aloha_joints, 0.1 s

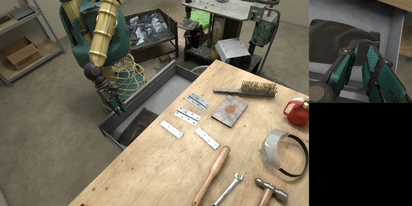R joints 151 19 -91 115 -102 48 -97, 227 -886 917, 35 -39 -85, -72 -69 2, 19. Torso joints 409. Camera 469 -1481 1673, -7 63 -77, 99 -4 -13
[2.633, 0.329, -1.591, 2.006, -1.772, 0.842, -1.685, 0.17, 0.409]

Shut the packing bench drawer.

[2.657, 0.254, -1.624, 2.094, -1.822, 0.878, -1.690, 0.10, 0.408]
